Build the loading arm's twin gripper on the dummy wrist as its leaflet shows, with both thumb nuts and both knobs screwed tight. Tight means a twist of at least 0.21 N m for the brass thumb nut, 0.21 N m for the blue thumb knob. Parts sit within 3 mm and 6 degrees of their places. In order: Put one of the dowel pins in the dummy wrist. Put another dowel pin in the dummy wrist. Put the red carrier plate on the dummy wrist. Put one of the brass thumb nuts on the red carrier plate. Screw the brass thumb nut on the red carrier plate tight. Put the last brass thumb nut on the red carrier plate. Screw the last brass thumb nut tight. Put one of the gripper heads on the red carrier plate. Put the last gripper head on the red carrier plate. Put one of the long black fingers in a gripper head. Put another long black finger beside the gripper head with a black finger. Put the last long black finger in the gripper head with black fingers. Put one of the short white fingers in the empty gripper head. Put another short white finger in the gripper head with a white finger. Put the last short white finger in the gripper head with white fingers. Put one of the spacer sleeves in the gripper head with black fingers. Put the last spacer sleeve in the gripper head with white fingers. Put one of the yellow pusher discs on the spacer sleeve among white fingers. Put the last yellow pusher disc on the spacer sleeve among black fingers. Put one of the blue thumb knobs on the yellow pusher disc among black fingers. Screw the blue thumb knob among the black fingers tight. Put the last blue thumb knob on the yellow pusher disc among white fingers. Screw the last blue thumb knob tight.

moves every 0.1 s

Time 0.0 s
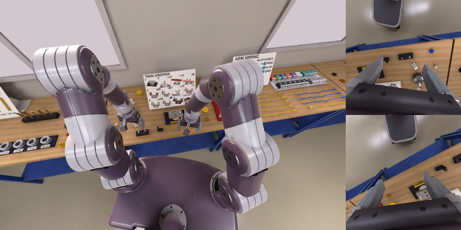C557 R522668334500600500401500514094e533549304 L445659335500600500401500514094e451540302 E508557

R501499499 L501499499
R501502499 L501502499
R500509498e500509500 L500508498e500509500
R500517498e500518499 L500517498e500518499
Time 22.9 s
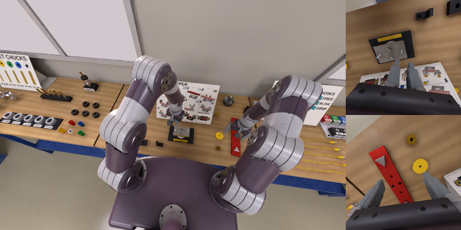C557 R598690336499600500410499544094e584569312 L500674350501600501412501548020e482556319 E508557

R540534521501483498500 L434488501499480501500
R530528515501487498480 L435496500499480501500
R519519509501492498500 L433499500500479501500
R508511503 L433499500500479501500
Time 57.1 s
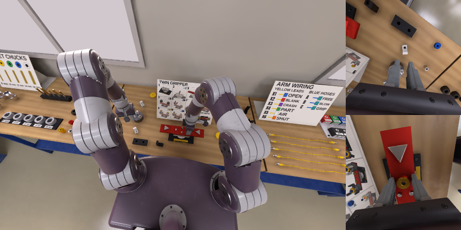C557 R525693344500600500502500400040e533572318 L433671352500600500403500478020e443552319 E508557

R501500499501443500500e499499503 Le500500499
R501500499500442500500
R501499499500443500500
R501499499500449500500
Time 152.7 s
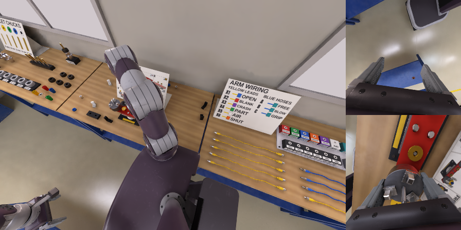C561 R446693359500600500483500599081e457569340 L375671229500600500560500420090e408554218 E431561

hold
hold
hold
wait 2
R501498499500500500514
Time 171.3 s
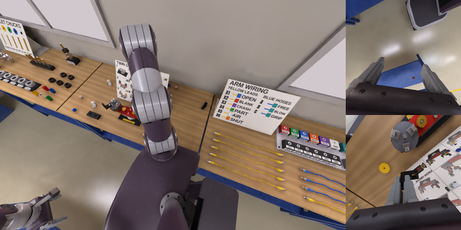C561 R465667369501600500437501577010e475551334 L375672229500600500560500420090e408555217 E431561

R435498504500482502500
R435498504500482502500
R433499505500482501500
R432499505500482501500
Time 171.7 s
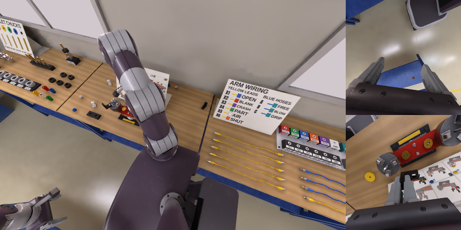C561 R436667372501600500418501558010e459556335 L375672229500600500560500420090e409555217 E431561

R434500504500482501500
R443503503501484502500
R455506503501488502500
R472508501500493501500
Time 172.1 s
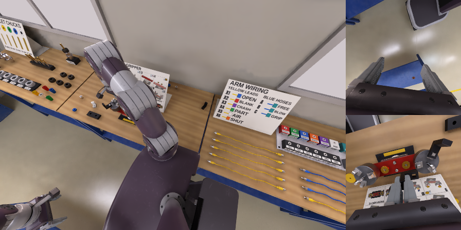C561 R413669373501600500408501538010e447564335 L376672229500600500560500420090e409555217 E431561

R487509499500496501500
R496506499
hold
hold
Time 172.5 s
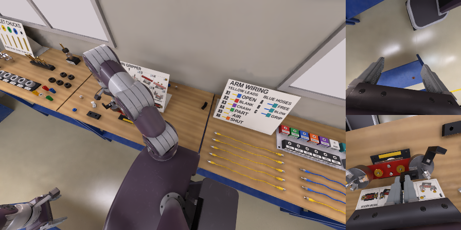C561 R409672373500600500406500535010e444567336 L376672229500600500560500420090e409555217 E431561

R500498499
R500499499
R500501499
R501503498
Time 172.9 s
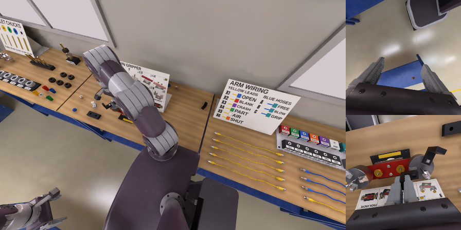C561 R409672373500600500406500535010e444568336 L376672229500600500560500420090e409555217 E431561

R501503498
R500502498
R500502499
R501502499
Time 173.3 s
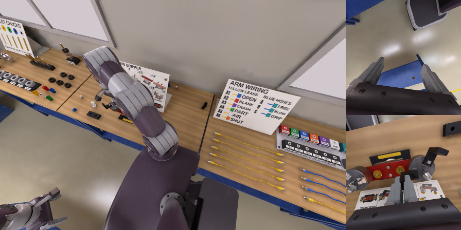C561 R408674373500600500406500535010e443569337 L376672229500600500560500420090e409555217 E431561

R501503499
R500505499
R500507499
R500499499500500500500
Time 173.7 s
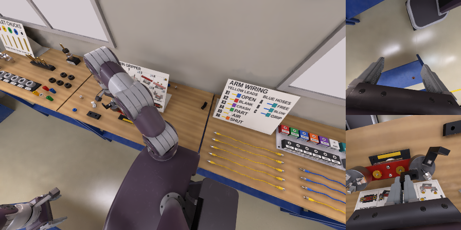C560 R408675374500600500406499535010e442570338 L375672229500600500560500420090e408555218 E431561

hold
hold
hold
hold
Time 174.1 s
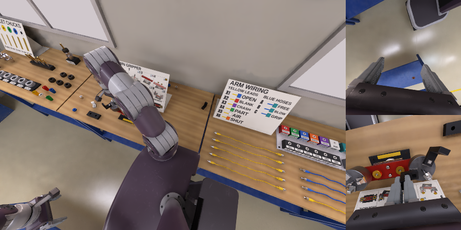C561 R408675373500600500406499535010e443569337 L376672229500600500560500420090e409554217 E431561

hold
hold
R501497499
R501495499
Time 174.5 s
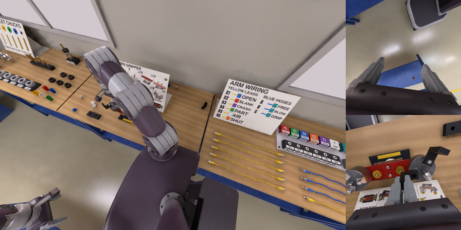C561 R408674373500600500406500535010e444569337 L376672229500600500560500420090e409555217 E431561

R501495499500501500500
hold
R501500499
R501502499
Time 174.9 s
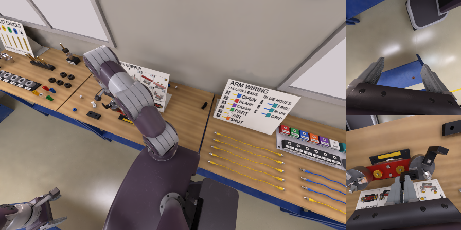C561 R408674373500600500407500536010e444568337 L376672229500600500560500420090e409555217 E431561

R501503499
R501502499
R501503499
R501504499
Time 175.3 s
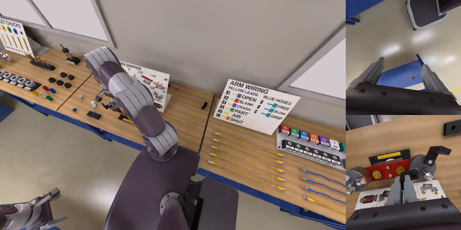C561 R409676373500600500407500536010e443569337 L376672229500600500560500420090e409555217 E431561

R501504499
R501503499
R501503499
R501502499
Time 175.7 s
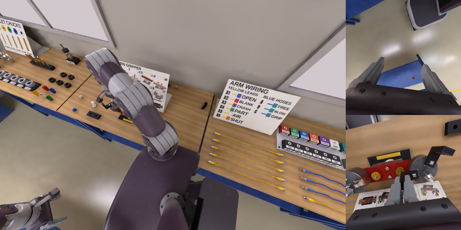C561 R409678373500600500407500536010e443571338 L376672229500600500560500420090e409555217 E431561

R501501499
R501502499
hold
hold
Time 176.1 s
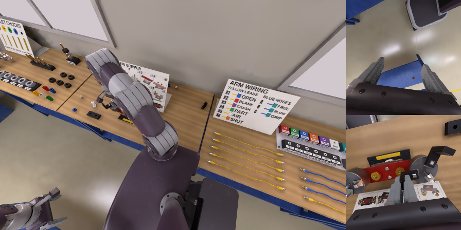C561 R408678374499600500407499536010e442571338 L375672229500600500560500420090e408555218 E431561

R501501499500500499515
R501501499500500499508
R500499500
hold
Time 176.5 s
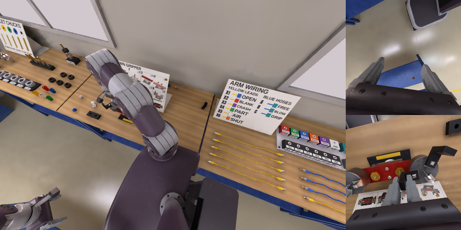C561 R409679373500600500407500536018e442572338 L376672229500600500560500420090e409555217 E431561

hold
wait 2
R501499499
hold
hold
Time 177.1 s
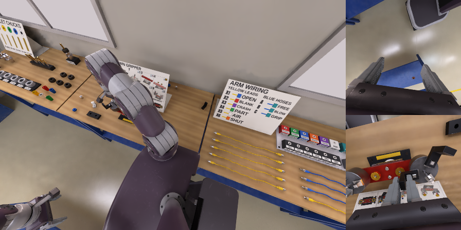C561 R409678373500600500407500536018e442571338 L376672229500600500560500420090e409555217 E431561

hold
hold
hold
R502498499
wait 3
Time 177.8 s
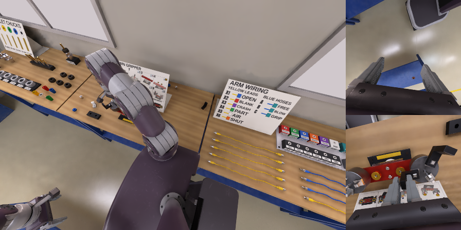C561 R409678373500600500407500536018e443571338 L376672229500600500560500420090e409555217 E431561

R500493499
R501486499
R502475499
R506467499500500500520
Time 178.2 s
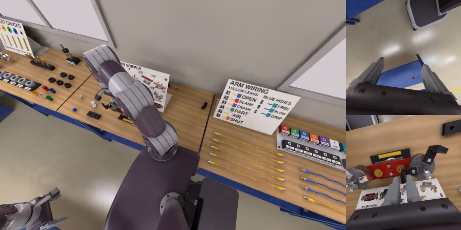C561 R409671373500600500407500536019e444567336 L376672229500600500560500420090e409555217 E431561

R517469500500501500500
R530477501500502500500
R545488503499503500500
R557495504499504500500
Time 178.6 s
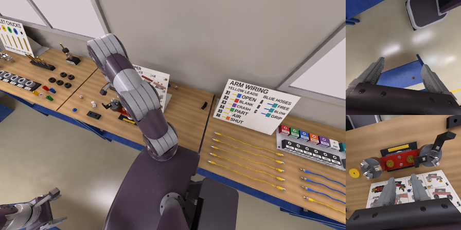C561 R424663375499600500408499539038e453558334 L376672229500600500560500420090e409555218 E431561

R563499505500505499500
R564500505500504499500
R565500505500504499500
R565499505500505499500
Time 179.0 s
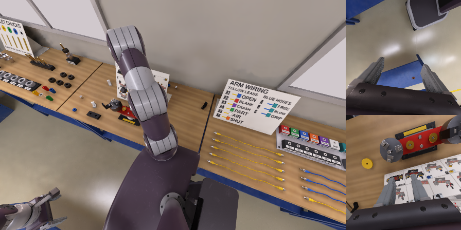C561 R451663377499600500411499545038e467553335 L375672229500600500560500420090e408555217 E431561

R565499505500505499500
R566499505500504499500
R566499505500504499500
R566500506500504498500
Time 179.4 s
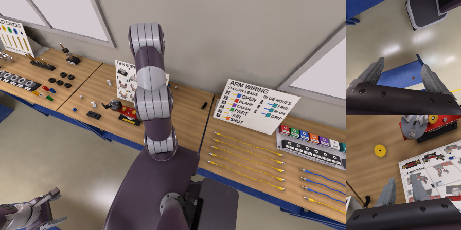C561 R478663380498600500414498551038e482551337 L375672229500600500560500420090e408555217 E431561

R567501506500504498500
R567503505500505499500
R566508504500505499500
R566514505500504498500
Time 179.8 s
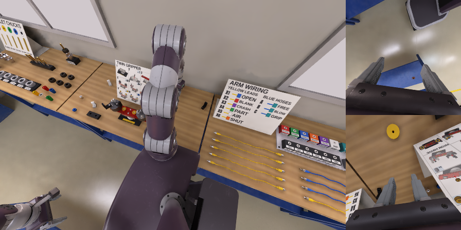C561 R506665383498600500417499556038e497553339 L375672229500600500560500420090e408555217 E431561

R565523506500504498500
R565531506501504499500
R565537506501505499500
R565539506500505498500
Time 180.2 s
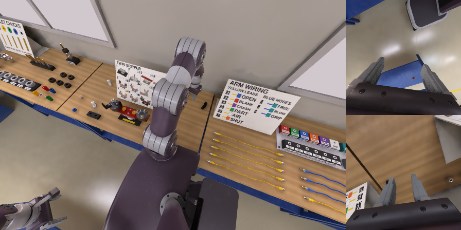C561 R533679386498600499421499562038e513566346 L375672229500600500560500420090e408555217 E431561

R563540505500504498500
R560538504501504499500
R548533502501503499500
R534528502501502498500
